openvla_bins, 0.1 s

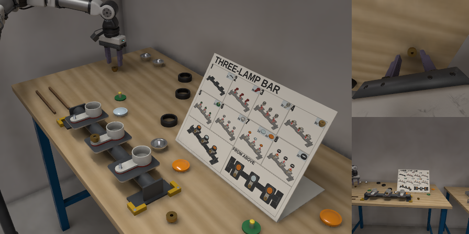R -264 -238 1604, 1 84 54, -85 -27 44, 50. Base. Camera 711, -1 -84 -54

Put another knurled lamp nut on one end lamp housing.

128 131 131 128 139 133 115 128 128 128
